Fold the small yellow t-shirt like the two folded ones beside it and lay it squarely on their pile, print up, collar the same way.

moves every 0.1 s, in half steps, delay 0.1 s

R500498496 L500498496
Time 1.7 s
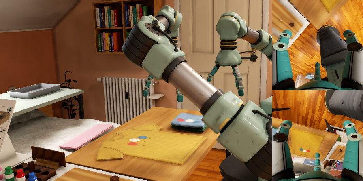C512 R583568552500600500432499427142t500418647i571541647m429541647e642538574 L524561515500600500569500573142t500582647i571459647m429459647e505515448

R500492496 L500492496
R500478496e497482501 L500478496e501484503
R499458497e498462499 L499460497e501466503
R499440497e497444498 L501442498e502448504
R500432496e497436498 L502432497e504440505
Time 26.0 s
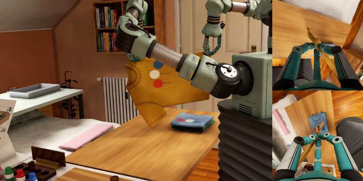C512 R588542655492595530526531409006t500493646i509508647m490508647e661502640 L497543630491595530474469591007t500507645i510491647m490491647e492515548

R518490541506486501500 L529490498506486501500
R513492533505490503500 L526492499504490500500
R512494526503492502500 L522492499504492500500
R510496518 L515494498
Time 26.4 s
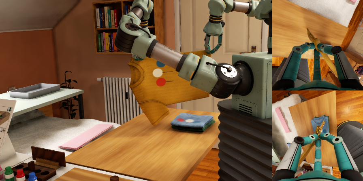C512 R589541661489594532531534411006t500493646i509508647m490508647e664502640 L500542630489594532469466589007t500507645i510491647m490491647e493515548

R507496511502496501500 L513496498502496501500
hold
R503498502
hold
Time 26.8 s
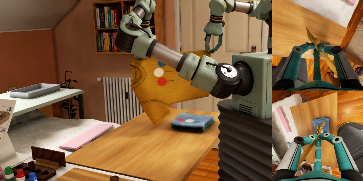C512 R590541663488594532533534412006t500493646i509508647m490508647e665503641 L502541630488594533467465588007t500507645i510491647m490491647e493515548

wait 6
B500500501
B500500508
B500499520
B500498534
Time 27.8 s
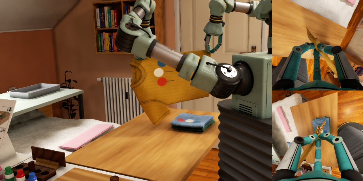C512 R588541663487594532534535413006t500493646i509508647m490508647e663503642 L501541628487594532466465587007t500507645i510491647m490491647e493514545

B500497546
B500497557
B499497566
B499497574
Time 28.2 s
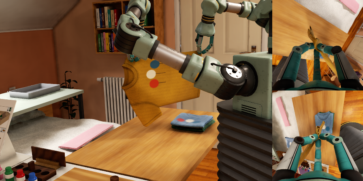C512 R576541658484594531544535417006t500493646i509508647m490508647e653503646 L492542614484594531456465583007t500507645i510491647m490491647e493515532

B500496580
B500496583
B500496583
B499496582
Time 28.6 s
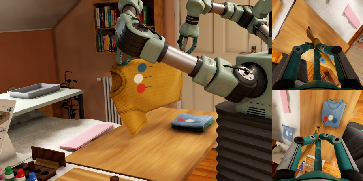C512 R552541644478594526561535428006t500493646i509508647m490508647e631503649 L480541583478594527439465571007t500507645i510491647m490491647e499515503

B500496578
B500496572
B500497564
R503498502 B499497555
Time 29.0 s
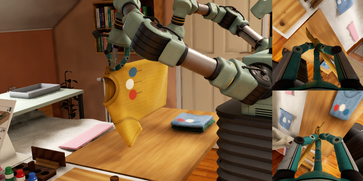C512 R532541626473594521575535443006t500493646i509508647m490508647e608503648 L476541551472594521425465557007t500507645i510491647m490491647e511515477

B499498543
B500499530
B500500517
hold
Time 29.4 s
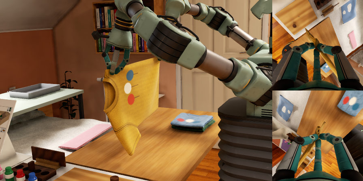C512 R522541613470594517582535454006t500493645i509508647m490508647e594503644 L476541531470594517418465546007t500507645i511491647m490491647e522515462

hold
hold
hold
hold
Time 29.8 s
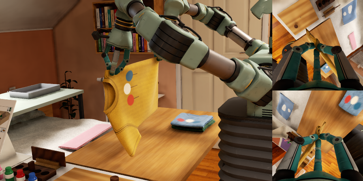C512 R522541613470594517582535454006t500493645i510508647m490508647e594503644 L476542530470594517418465546007t500507645i511491647m490491647e522514462

hold
hold
hold
hold
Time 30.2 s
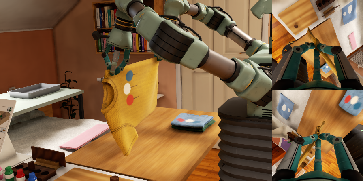C512 R522541612470594517582535454006t500493645i510508647m490508647e594503644 L476541530470594517418465546007t500507645i511491647m490491647e522515462

hold
hold
hold
hold
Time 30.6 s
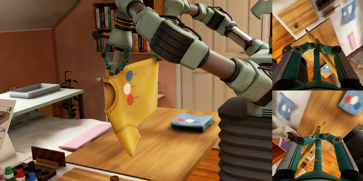C512 R522541613470594517582535454006t500493645i510508647m490508647e594503644 L476541530470594517418465546007t500507645i511491647m490491647e522515462

hold
hold
hold
hold
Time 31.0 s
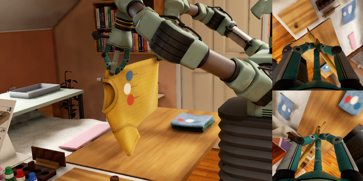C512 R522541613470594517582535454006t500493645i510508647m490508647e594503644 L476541530470594517418465546007t500507645i511491647m490491647e522515462

hold
hold
hold
hold
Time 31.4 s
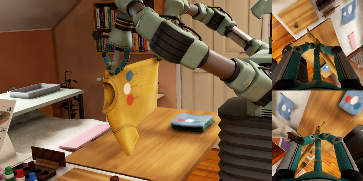C512 R522541613470594517582535454006t500493645i510508647m490508647e594503644 L476541530470594517418465546007t500507645i511491647m490491647e522515462

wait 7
R501498505 L501496505
R498498511 L498496511
R494498522501500503500 L494498522501500503500
R488498532 L487498534
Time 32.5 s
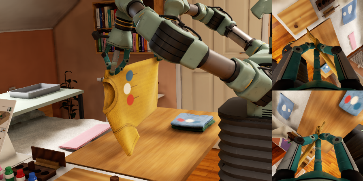C512 R522541613470594517582535454006t500493645i510508647m490508647e594503644 L476541530470594517418465546007t500507645i511491647m490491647e522514462

R480500546502500504500 L479500548502500504500
R473500558504500505500 L472500560503500507500
R467502567503500507500 L465500567503500507500
R464504572503500507500 L462502573503500507500
